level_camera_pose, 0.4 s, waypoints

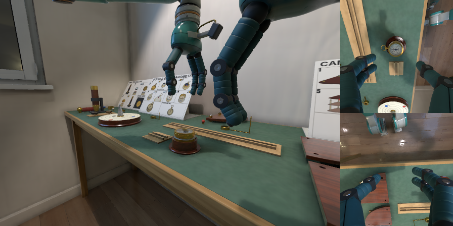R 104 20 112, 0 100 0, -74 0 67, 63, tips 0 -40 145, 12 39 146, -12 39 147. L 40 -7 329, -1 100 0, -72 0 -69, 80, tips 0 49 146, 12 -48 147, -12 -48 147. Base. Camera 153, 0 17 99, 100 0 0
R526505278500600500426500567063t500500500i500500500m500500500 L510498332499600500428500431080t500500500i500500500m500500500 B500500500

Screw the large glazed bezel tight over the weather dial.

done
